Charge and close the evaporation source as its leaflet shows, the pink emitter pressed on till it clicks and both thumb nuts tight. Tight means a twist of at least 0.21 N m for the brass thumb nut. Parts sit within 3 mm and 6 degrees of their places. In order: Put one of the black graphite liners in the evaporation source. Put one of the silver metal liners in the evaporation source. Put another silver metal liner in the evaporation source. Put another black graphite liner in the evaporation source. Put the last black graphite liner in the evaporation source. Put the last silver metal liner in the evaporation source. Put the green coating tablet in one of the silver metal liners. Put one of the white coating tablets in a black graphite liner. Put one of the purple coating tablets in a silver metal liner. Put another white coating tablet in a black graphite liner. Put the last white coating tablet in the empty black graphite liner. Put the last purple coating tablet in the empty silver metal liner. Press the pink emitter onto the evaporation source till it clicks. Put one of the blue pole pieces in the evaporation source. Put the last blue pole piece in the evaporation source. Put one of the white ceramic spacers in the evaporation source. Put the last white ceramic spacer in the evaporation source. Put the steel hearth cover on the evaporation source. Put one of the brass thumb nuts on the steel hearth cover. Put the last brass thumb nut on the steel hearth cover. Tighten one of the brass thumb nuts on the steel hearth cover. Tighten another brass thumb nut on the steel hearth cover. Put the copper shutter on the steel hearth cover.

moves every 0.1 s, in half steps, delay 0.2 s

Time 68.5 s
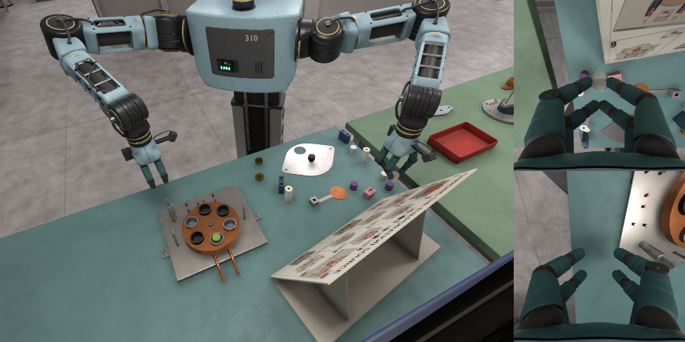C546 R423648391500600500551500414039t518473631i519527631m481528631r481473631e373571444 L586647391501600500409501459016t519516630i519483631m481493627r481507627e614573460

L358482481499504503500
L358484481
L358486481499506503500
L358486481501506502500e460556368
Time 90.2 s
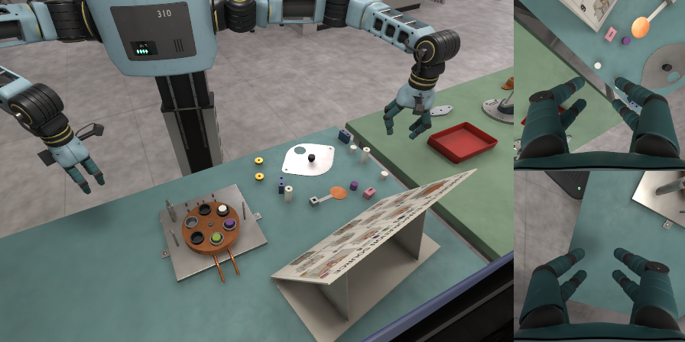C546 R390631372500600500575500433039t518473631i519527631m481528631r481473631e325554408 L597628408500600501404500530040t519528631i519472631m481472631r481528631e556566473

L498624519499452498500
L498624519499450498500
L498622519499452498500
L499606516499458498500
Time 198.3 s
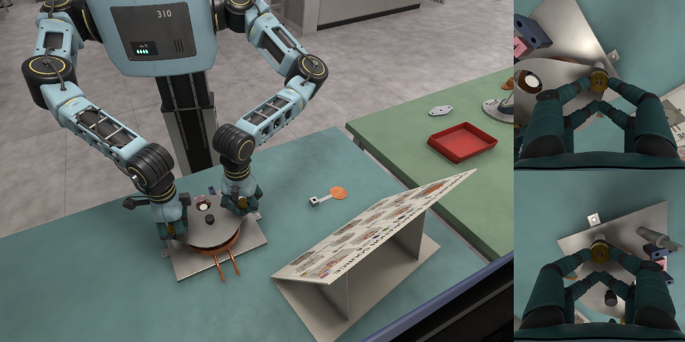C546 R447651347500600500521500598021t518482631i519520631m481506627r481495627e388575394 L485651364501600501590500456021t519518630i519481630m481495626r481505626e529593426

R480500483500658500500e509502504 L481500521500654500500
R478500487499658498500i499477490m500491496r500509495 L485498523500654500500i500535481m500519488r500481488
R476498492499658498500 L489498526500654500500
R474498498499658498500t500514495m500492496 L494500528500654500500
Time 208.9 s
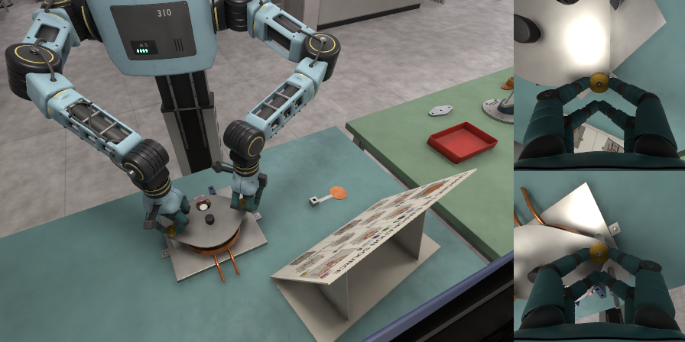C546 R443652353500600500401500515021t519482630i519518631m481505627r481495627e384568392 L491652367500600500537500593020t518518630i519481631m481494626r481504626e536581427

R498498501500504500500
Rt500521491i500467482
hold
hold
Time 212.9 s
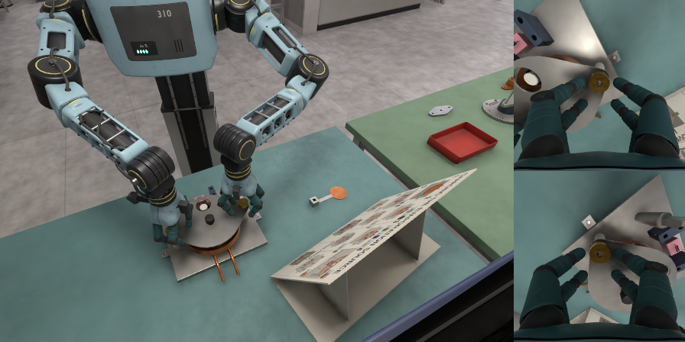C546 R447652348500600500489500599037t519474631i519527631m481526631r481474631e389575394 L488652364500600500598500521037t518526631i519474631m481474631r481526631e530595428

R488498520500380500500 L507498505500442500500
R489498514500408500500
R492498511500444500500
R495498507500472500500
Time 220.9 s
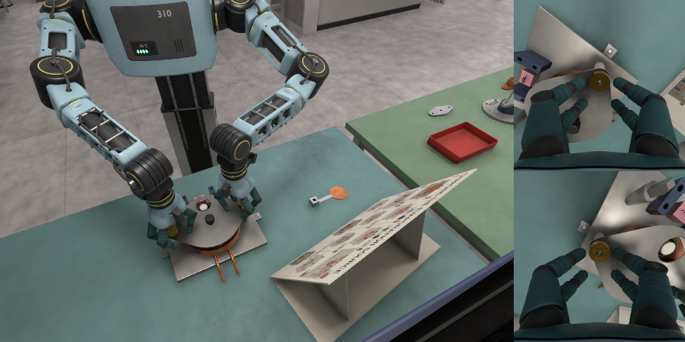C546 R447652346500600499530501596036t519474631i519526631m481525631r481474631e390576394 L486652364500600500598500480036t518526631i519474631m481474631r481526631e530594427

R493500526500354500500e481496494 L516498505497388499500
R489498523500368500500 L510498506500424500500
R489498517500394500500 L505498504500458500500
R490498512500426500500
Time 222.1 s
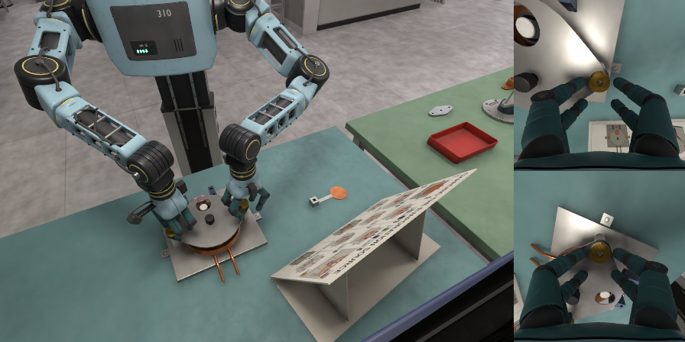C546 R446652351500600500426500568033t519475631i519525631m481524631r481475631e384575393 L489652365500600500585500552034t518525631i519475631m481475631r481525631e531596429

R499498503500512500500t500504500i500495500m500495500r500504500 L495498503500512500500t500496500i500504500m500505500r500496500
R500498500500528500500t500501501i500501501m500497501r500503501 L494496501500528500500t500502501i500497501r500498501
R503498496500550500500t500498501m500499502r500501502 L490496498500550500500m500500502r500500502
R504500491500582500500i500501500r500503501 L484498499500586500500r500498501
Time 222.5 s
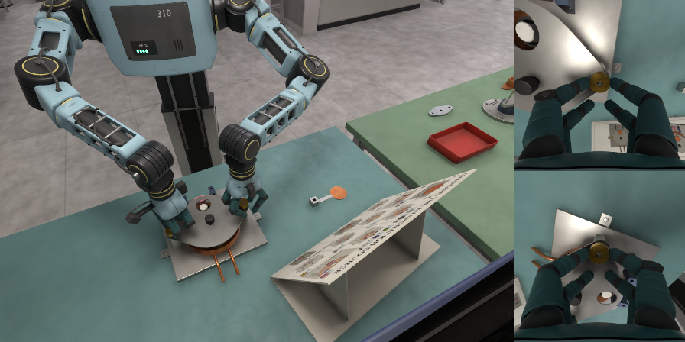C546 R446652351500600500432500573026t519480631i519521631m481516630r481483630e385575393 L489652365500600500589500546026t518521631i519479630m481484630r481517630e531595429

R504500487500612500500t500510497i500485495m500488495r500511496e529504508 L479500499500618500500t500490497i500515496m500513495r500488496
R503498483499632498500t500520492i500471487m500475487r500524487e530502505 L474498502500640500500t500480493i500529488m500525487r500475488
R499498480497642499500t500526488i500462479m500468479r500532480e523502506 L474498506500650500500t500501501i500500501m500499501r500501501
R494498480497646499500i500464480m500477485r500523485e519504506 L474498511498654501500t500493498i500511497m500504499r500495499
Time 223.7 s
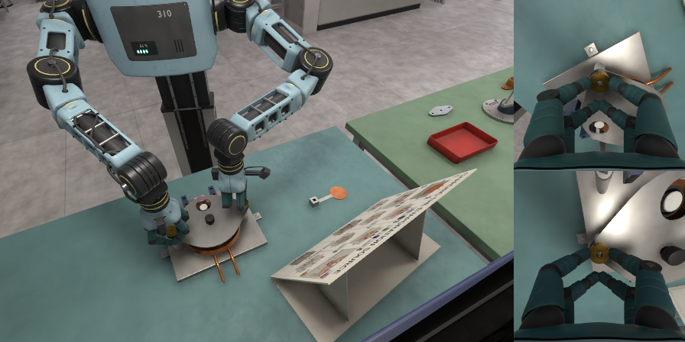C546 R443652343500600500599500514020t519482630i519519631m481504627r481494627e388576394 L482652370500600500474500404021t519519630i519482630m481495627r481505627e533589427

R476498510500646500500i500467482m500481488 L514498520500656500500
R478496514500648500500 L517498516500658500500
R480498517499648498500i500467483 L519498511502658499500
R484498522499648498500e478484493 L521498505502658499500
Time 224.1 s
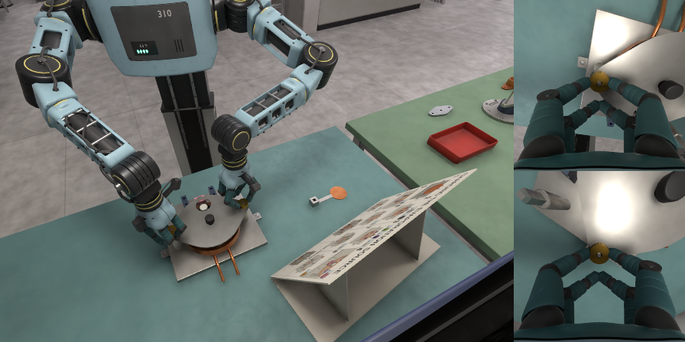C546 R439652344500600499578500437020t519482630i519518631m481504627r481494627e384574392 L485652373500600500409500458020t519518630i519482630m481495627r481505627e536586429

R488498524499648498500 L521498501500656500500t500477490i500535480
R492498524501646497500 L520498494500656500500
R497498524501646497500 L518498491500656500500
R503498523501648497500e499492498 L515498486500658500500
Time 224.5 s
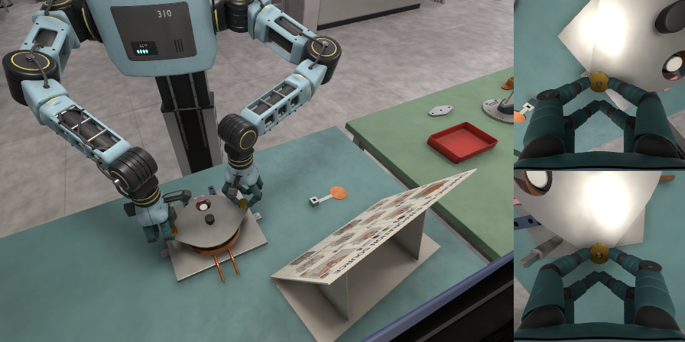C546 R438652348500600499506499400020t519482630i519518631m481504627r481494627e379571391 L489652373500600500410500543020t519518630i519481631m481495627r481505627e538584430

R507498523500648500500e505490502 L511498481502658499500t500479490r500475483
R510498520500648500500e516490501 L505498479502656499500
R514498518500648500500e517494503 L501498479502652499500
R516498514499646498500t499521491i500468483r500519489e523494502 L497498481500628500500
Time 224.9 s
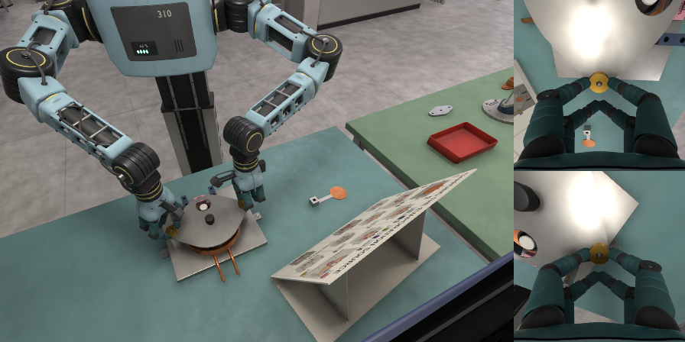C546 R439653351500600499431499428020t519482630i519519631m481504627r481494627e379569391 L491652370500600500476500597020t519518630i519481631m481495627r481505627e538582429

R518498509499642498500e522500504 L495498487500596500500
R514498506501620497500e524498503 L496498493500558500500
R511498503501592497500e521500503
R506498504500558500500e513502504
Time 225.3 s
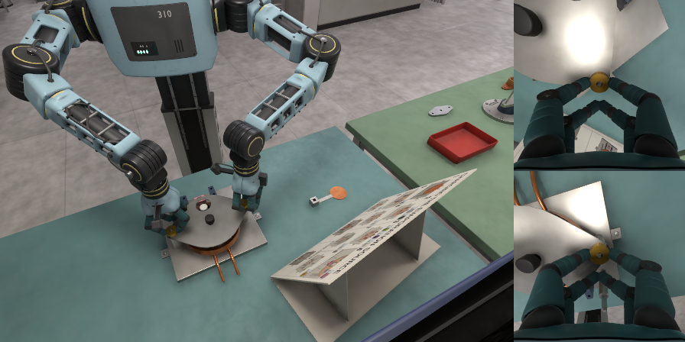C546 R442653352500600499400500497021t518482630i519519631m481504627r481494627e382568392 L491652367500600500535500594021t519518630i519482630m481495627r481505627e536581427

hold
Li501536479
hold
hold
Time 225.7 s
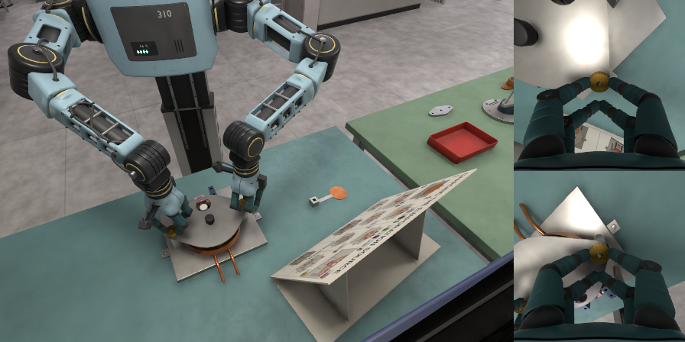C546 R443653352500600499403500523021t518482630i519519631m481504627r481494627e384568392 L491652367500600500540500592021t519518630i519482630m481495627r481505627e536581427

hold
R496498505500496500500t500511496i500483493m500490495r500510495 L497498504500498500500t500488496i501520492m500514493r500486493
R496496505500492500500t500499500i500499500m500501500r500501500 L497498504500494500500t500501500i500501500m500499500r500499500
R496496505499488498500t500498500i500502500m500502500r500498500 L497498504500490500500t500502500i500498500m500498500r500502500
R496496505499484498500t500497500i500504500m500504500r500496500 L498496505500484500500t500504500i500496500m500496500r500504500
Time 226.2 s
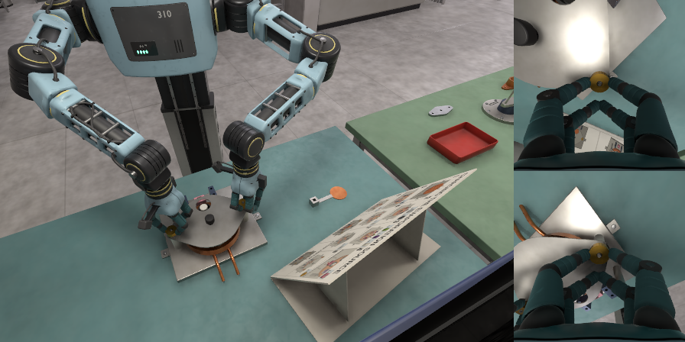C546 R443652352499600500402500521022t518481631i519519631m481505627r481493627e384568392 L491652367500600500538500592022t519520630i519481631m481494628r481506628e536581427

R493496504500470500500t500493500i500508500m500513501r500488501 L499496507500470500500t500507500i500493500m500487501r500514501
R488494504500448500500t500492500m500515503r500486502 L501494511500448500500t500507501i500493500m500485502r500515502
R483496502500416500500t501497500i500503500m500514503r500487503 L499496516500414500500t500502501i500497500m500486502r500513502e505498504
R479498497500386500500m500509502 L497498521500382500500m500491502r500508502
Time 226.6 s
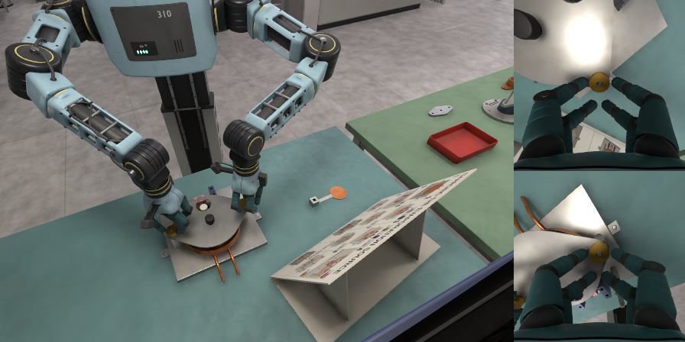C546 R443652353500600499400500506036t518474631i519526631m481516629r481483629e382568392 L491652368500600500524500597036t519527630i519475631m481484629r481517629e537581427

R477498494500368500500m500506501r500495501e487504497 L492498524500360500500r500505501
R478498491500358500500r500497501 L489498523500350500500m500497501
R480498488500356500500 L485498523500346500500r500502500
R483500484500354500500 L480500519500344500500
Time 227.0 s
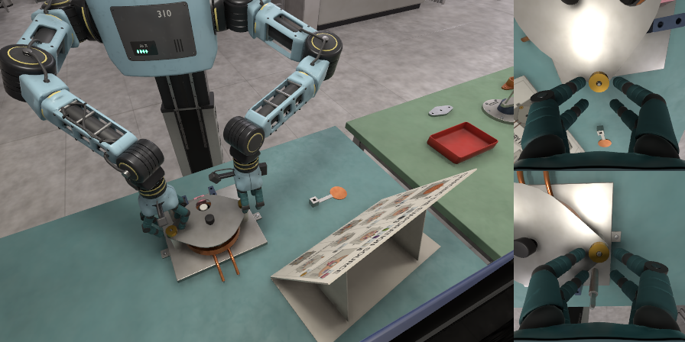C546 R439652351500600500425500434037t519474631i519526631m481525631r481475631e379568391 L490652371500600500446500584036t519526631i519474631m481475631r481525631e538581429

R488498481500354500500e504516500 L478498514500344500500
R492500479498354501500e510514502 L476498510500344500500
R497498477498354501500e520510503 L474498506500344500500
R503498479498352501500 L473498500500344500500
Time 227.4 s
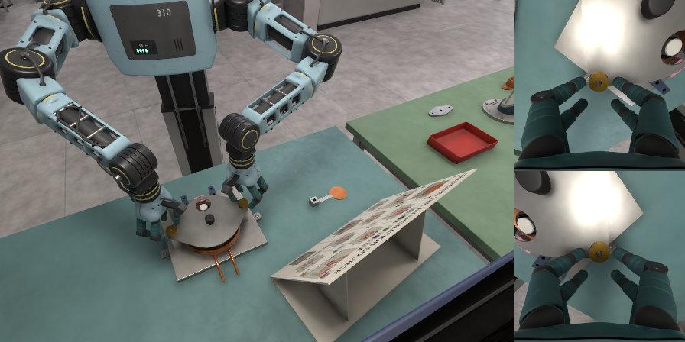C546 R438652348500600500486500401037t519474631i519526631m481525631r481474631e379571391 L488652373500600500403500523036t519526631i519474631m481474631r481526631e538584430

R507498483500352500500 L475498495500344500500
R510498484500354500500 L477500489500344500500
R513500486500354500500 L481500485500344500500
R517498489498354501500e539514510 L485500483500344500500
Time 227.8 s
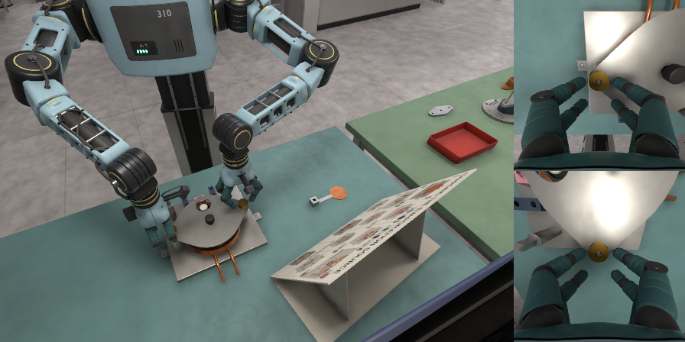C546 R439652345500600500563500423037t519474631i519526631m481525631r481474631e382573392 L484652372500600500420500440036t519526631i519474631m481474631r481526631e535586428

R520500494498354501500e538508512 L490498480499344498500
R520498499498352501500 L494498479499344498500
R521498505498352501500 L498498479500344500500
R521498510498354501500 L503500479500344500500
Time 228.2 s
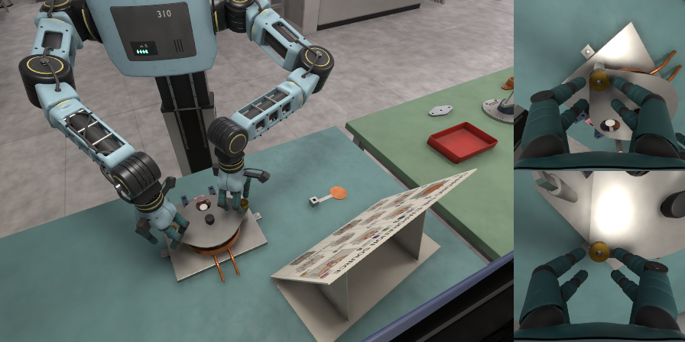C546 R442652343500600500600500494037t519474631i519526631m481525631r481474631e388575394 L482652369500600500495500400036t519526631i519474631m481474631r481526631e532589426

R518500513500354500500 L509502482500346500500
R515500517500354500500 L514502484499346498500e492510497
R513502520500354500500e508500503 L518502486499344498500
R509502522498354501500 L521500492499344498500
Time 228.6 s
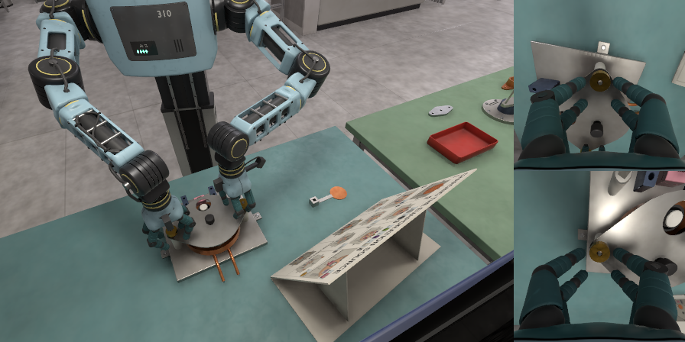C546 R446652345500600500565500576037t519474631i519526631m481525631r481474631e390576395 L484652365500600500580500440036t519526631i519474631m481474631r481526631e530592426

R504500525498354501500 L521500498500344500500
R498500528500354500500 L521498503498350501500
R493498526500352500500e478496493 L518498504500374500500
R490500525500358500500e478494493 L513498507499404498500
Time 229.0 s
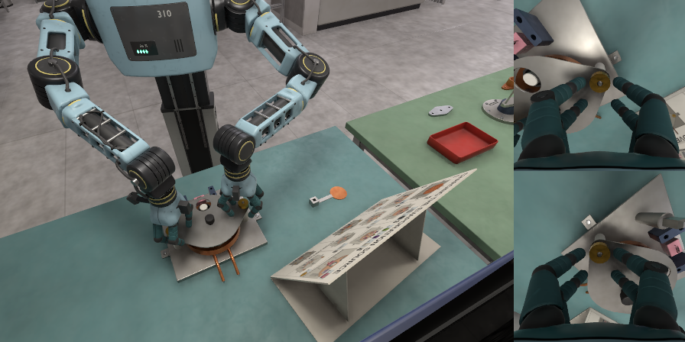C546 R447652348500600499499501600037t519474631i519526631m481525631r481474631e389576394 L487652364500600500599500512036t519526631i519474631m481474631r481526631e531594427

R490500521500380500500 L507500505500442500500
R489498514500408500500
R491498509500444500500
R494498505
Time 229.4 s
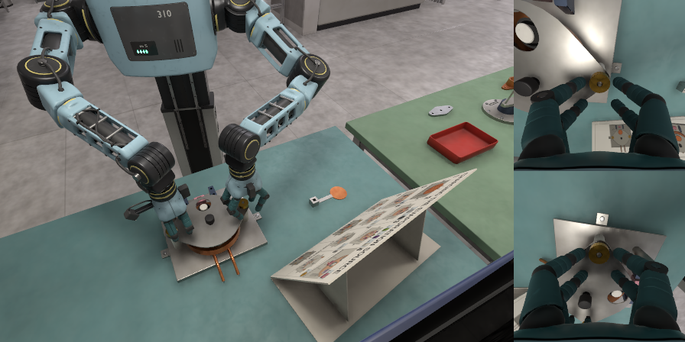C546 R446652351500600499435500576037t519474631i519526631m481525631r481474631e385575393 L489652365500600500586500551036t519526631i519474631m481474631r481526631e531595429

R496498505500490500500
R497498504
hold
hold
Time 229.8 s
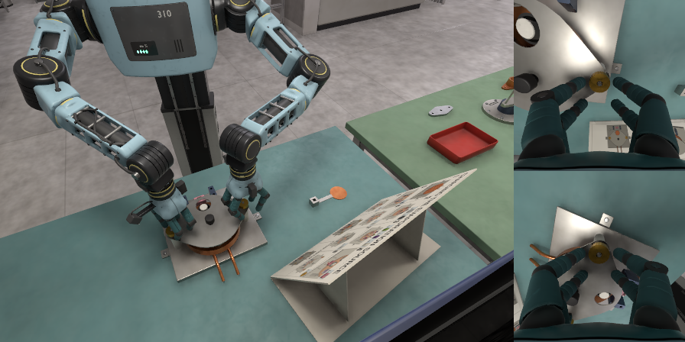C546 R445652351500600500426500567037t519474631i519526631m481525631r481474631e384575393 L489652365500600500585500552036t519526631i519474631m481474631r481526631e531595429

R498498501500502500500t500511500i500488500m500489500r500512500 L496498502499502498500t500488500i500511500m500512500r500488500
R500498500500506500500 L496496502499506498500
R500498500500508500500t500511500i500488500m500489500r500511500 L496496500500508500500t500489500i500512500m500511500r500488500
R500498500500512500500t500503498i500493497m500495498r500506497 L496498500500512500500t500495498i500506498m500505498r500495498
R500500500500528500500t500512494i500478489m500484492r500517491 L493498499500528500500t500486493i500521490m500516491r500484491
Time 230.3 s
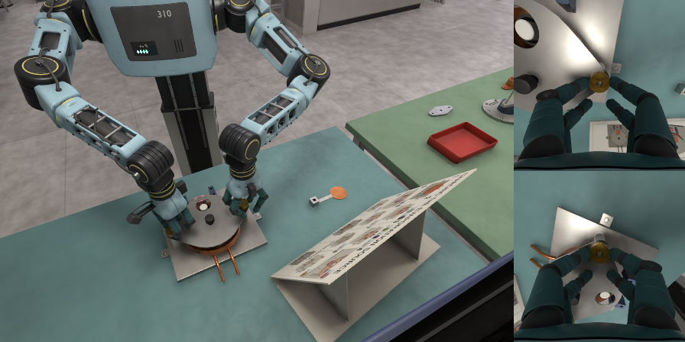C546 R446652351500600500428500569023t519481632i519521633m481515631r481486631e385575393 L489652365500600500587500550023t519519633i519480632m481486631r481514631e531595429

R503500496500550500500t500520490i500465480m500473484r500528483 L490500498500548500500t500477488i500533481m500527483r500474484
R504498491499586498500t500522489i500464479m500475484r500526483 L483498497500584500500t499476488i500535480m500525484r500475484
R506498486499616498500t500524489i500463478m500478486r500522486e524502508 L479496497500614500500t499473487i500536479m500522486r500478486
R503498480499638498500e533500508 L474496502500636500500r500479487
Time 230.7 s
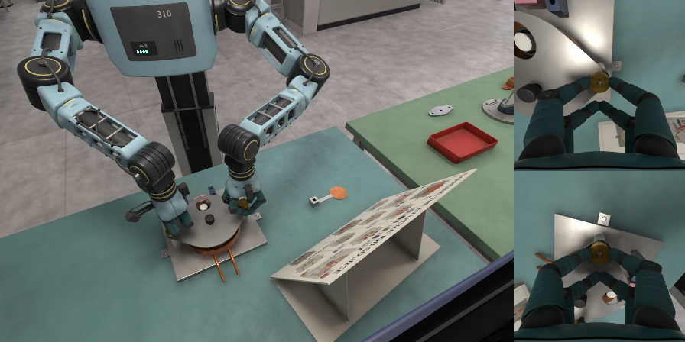C546 R446652350500600500446500584021t519482630i519519631m481506626r481496626e386576393 L488652364500600500596500528021t519518631i519481631m481495626r481505626e531594428

R500498478500646500500 L474496506500644500500t500474488
R495498478500650500500 L474496511500648500500
R490498480500652500500 L476496515500648500500
R485498483497652499500 L479498520500648500500
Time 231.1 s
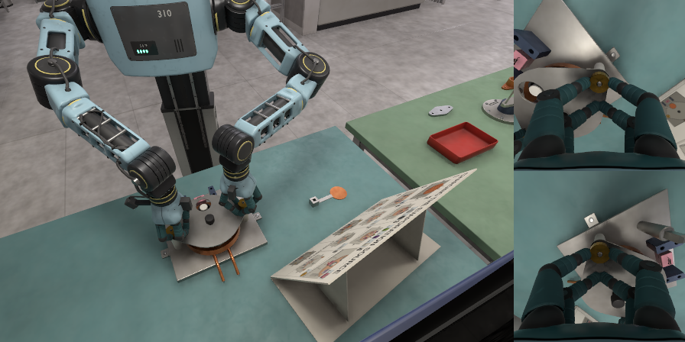C546 R447653347500600500522500598020t519483630i519519631m481506626r481496626e390576395 L485652365500600500588500453021t518518631i519481631m481495626r481505626e530592426

R481498485497652499500 L482498523500650500500
R478498489497652499500e496494497 L488496524500650500500
R477498494500648500500 L493496526500650500500
R479496497500624500500 L498496526500650500500
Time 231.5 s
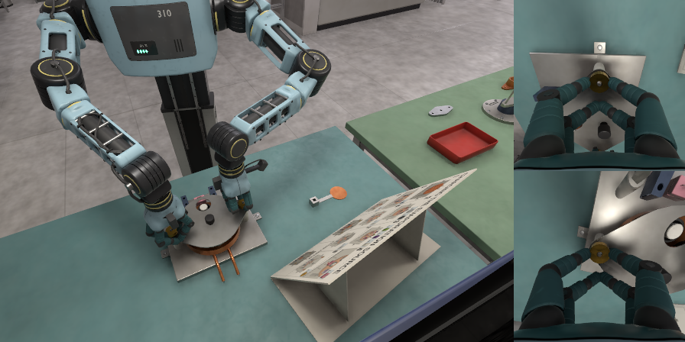C546 R444653343500600499592500538020t519482630i519519631m481506626r481496626e390576395 L482652368500600500514500401021t519518631i519481631m481495626r481505626e531590426

R482498500500598500500 L501498524502644499500
R486498503499580498500 L504498521502622499500
R487498505499572498500 L504496516500596500500
R487498505499572498500 L505496513500580500500
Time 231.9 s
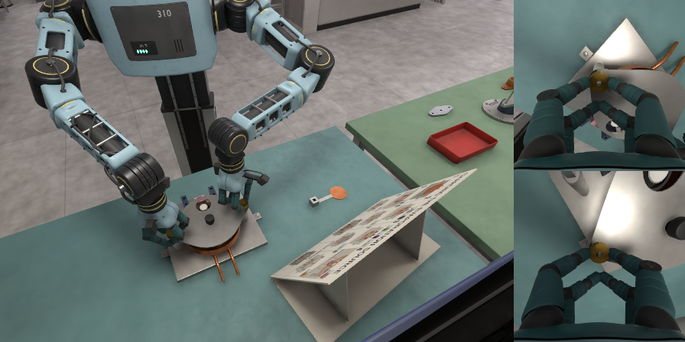C546 R442653343500600500599500487020t519482630i519518631m481506626r481496626e388575394 L483653371500600500447500415021t519518631i519481631m481495626r481505626e534588427

R488496506499572498500 L505496511500572500500
R488496506500572500500e494492496 L505496511500572500500
R488498508500570500500 L507496510500570500500
R488498508500570500500 L506496508500570500500
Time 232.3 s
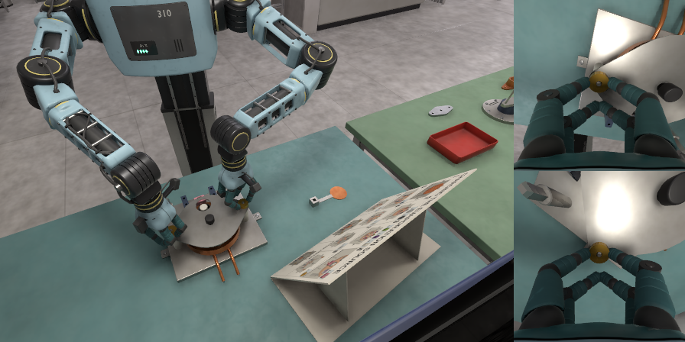C546 R440653344500600499586500450020t519482630i519518631m481506626r481496626e384575393 L484652372500600500416500445021t519518631i519481631m481495626r481505626e535586428

R489498510499570498500 L508496507500570500500
R489496510499572498500 L508496507500572500500
R492496511499572498500 L509496504500572500500
R492498511499572498500 L509496504500572500500
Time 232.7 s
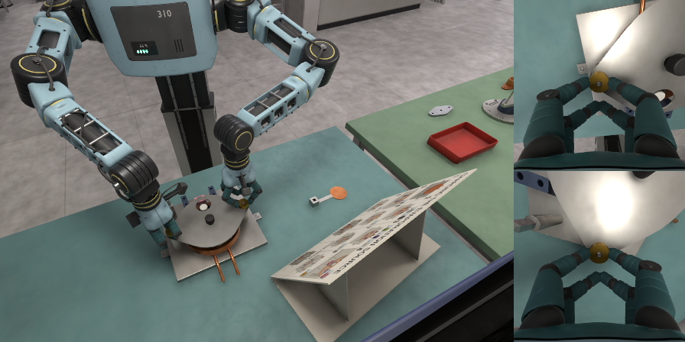C546 R438653345500600499560500420020t519482630i519518631m481506626r481496626e382573392 L486652373500600500402500482021t519518631i519481631m481495626r481505626e537585429

R493498513500572500500e493494499 L510496502500570500500
R495496512500570500500e496490497 L510496502500570500500e501488497
R496496513500570500500e497492499 L509496500500570500500
R496498513499570498500e498494496 L508496498500572500500
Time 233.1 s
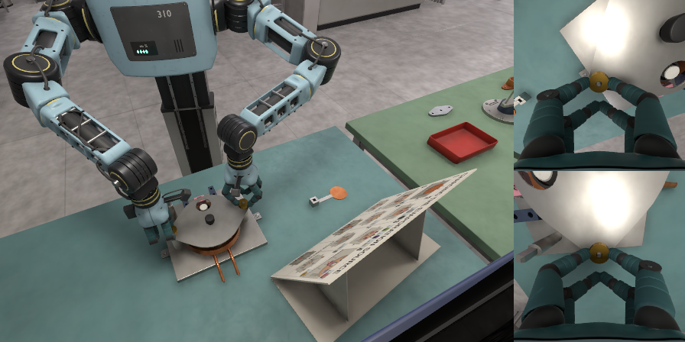C546 R438653347500600500520500402020t519482630i519518631m481506626r481496626e380572392 L488652373500600500404500526021t519518631i519481631m481495626r481505626e538584430

R497498513499572498500 L508496498500572500500t500477490i499534481m500518489r500482489
R498498514499572498500 L507496496500572500500t500483494i499526488m500511495r500489495
R499496512499568498500 L506496495500570500500t500488497i499519493m500504499r500496499
R500496509500548500500 L506496495498570501500t500487496i499521492m500506498r500494498
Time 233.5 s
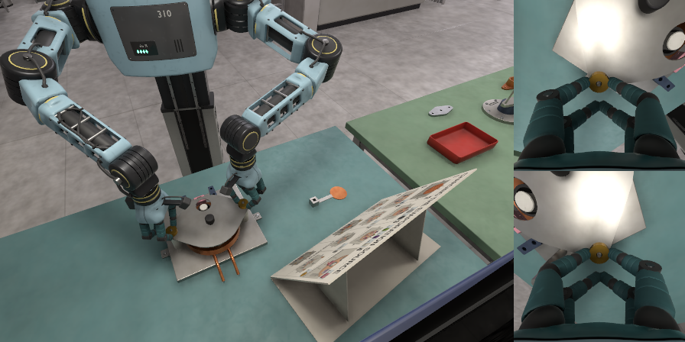C546 R438653349500600499485499401020t519482630i519518631m481506626r481496626e379571391 L489652372500600501418500558021t519518631i519481631m481495626r481506626e538582429

R498496505500528500500 L506498495498568501500t500484494i499525489m500510495r500490495
L505498497500550500500i499525489
Lt499483493i499526488m500511494r500489494
Lt499488496i499519493m500505498r500495498
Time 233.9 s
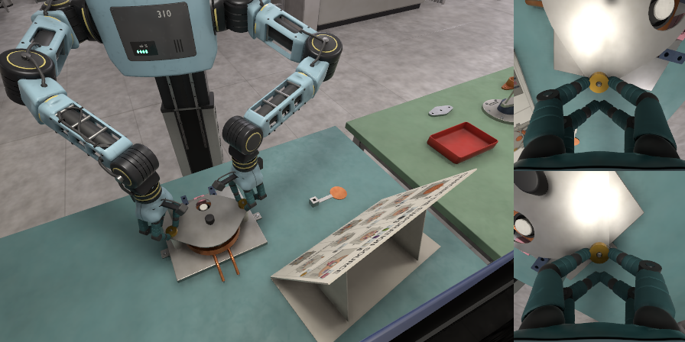C546 R438653350500600500464499407020t519482630i519518631m481506626r481496626e379571391 L490652371500600500445500583021t520518631i519481631m481494627r481506627e538582429

Lt499485494i499523490m500508496r500492496
Lt499483493i500527488m500512494r500488494
Lt499480491i500530485m500515491r500485491
R499498503499506498500 L498498501498506501500t499477489i500535481m500520487r500480488
R498498505499516498500 L500498500498514501500t500475488i500538478m500522485r500478485
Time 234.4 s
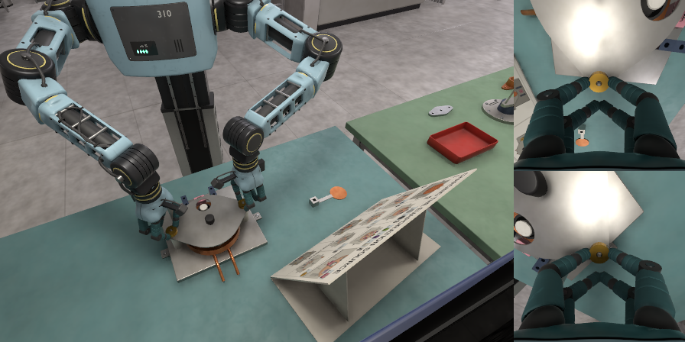C546 R438653350500600500464500407020t519482630i519518631m481506626r481496626e379571391 L491652371500600501449499586021t519518631i519481631m481495627r481506627e538582429

R499498507500526500500 L499498498500522500500
R499498507500530500500 L501498497500528500500
R502498508500532500500 L501498497500530500500
R502498508499534498500e504494500 L498496496499530498500
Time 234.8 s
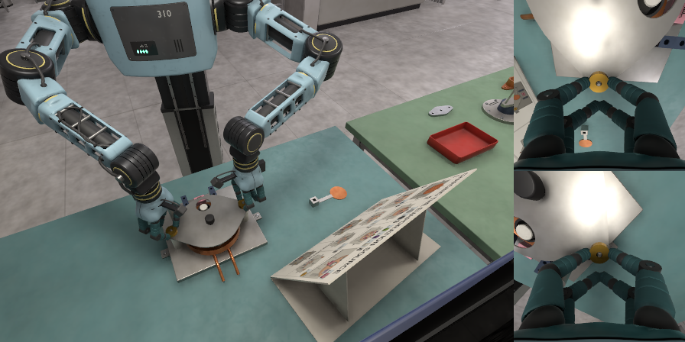C546 R438653350500600500454500411020t519482630i519518631m481506626r481496626e379571391 L491652371500600500457500590020t520517631i519481631m481495627r481505627e538582429

R502496508499534498500 L499496498499524498500
R502496508500534500500 L499498498500516500500
R501496506500528500500
R500498504500518500500
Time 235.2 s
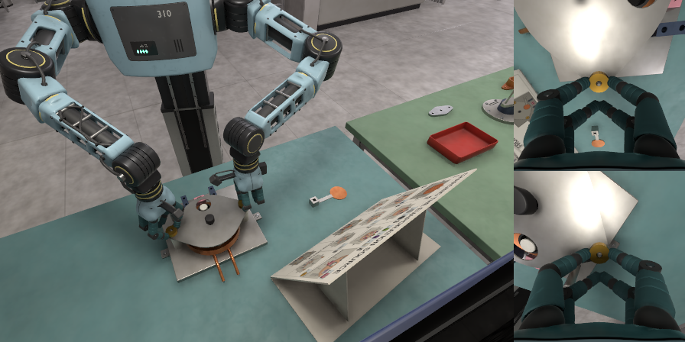C546 R439653351500600499440499420020t519482630i519519631m481506626r481496626e379569391 L491652370500600500469500595020t520517631i519481631m481495627r481505627e538581429

hold
hold
hold
hold
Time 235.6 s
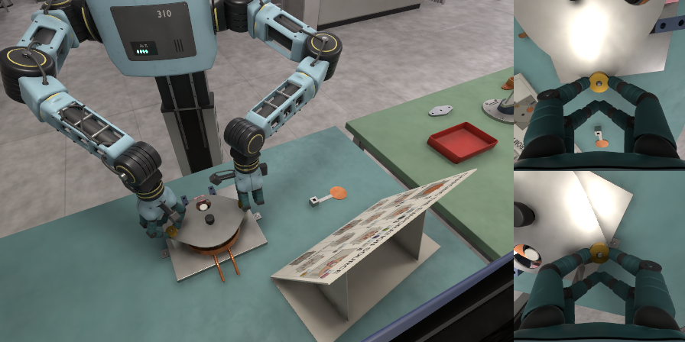C546 R439653351500600499432499427020t519482630i519519631m481506626r481496626e379570391 L491652370500600500471500596020t520517631i519481631m481495627r481505627e538581429

R500496504500512500500 L498496501500510500500
R500496504500520500500 L498496501500518500500
R501496506499528498500 L497498499500526500500
R501498506499528498500 L497498499500528500500
R500498504499522498500 L497498499500530500500
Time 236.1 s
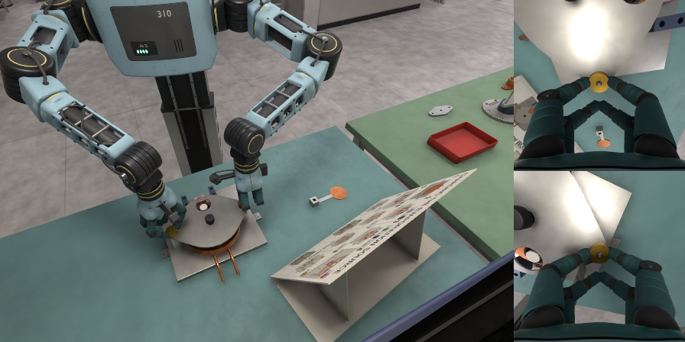C546 R439653351500600500426500433020t519482630i519519631m481506626r481496626e379569391 L491652370500600501479499598020t520517631i519481631m481495627r481505627e538581429

L497498499500530500500
L496498497500532500500
R497496504500502500500 L496498497500530500500
L496496500500522500500
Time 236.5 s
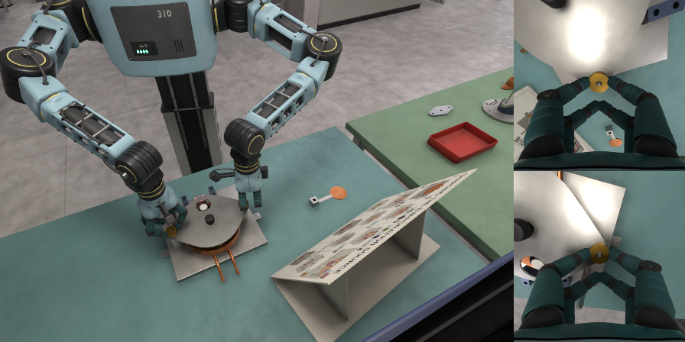C546 R440653352500600499420500440020t519482630i519519631m481506626r481496626e379569391 L491652369500600501495499600020t520517631i519481631m481495627r481505627e537581428

hold
Lt498476488i501537477
Li501537477
Li501537477
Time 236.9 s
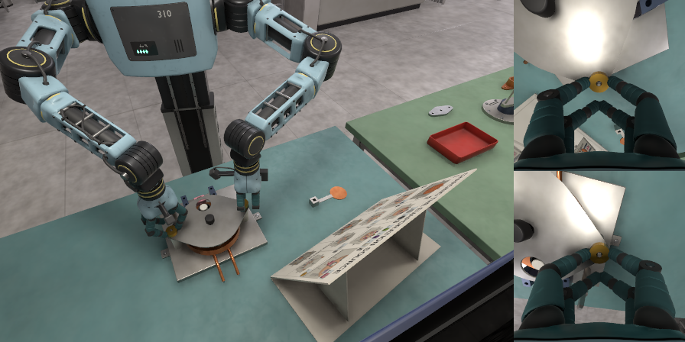C546 R440653352500600500420500440020t519482630i519519631m481506626r481496626e379569391 L491652369500600501504499600020t520517631i519481631m481495627r481505627e537581428

Li501537477
Li501537477
Li501537477
R497496504 Li501537477
Li501538477
Li501538477
Li502538477
Li502538477
Li502538477
Li502538477
R498496505500506500500 Li502538477
R500496504500516500500 Li502538477
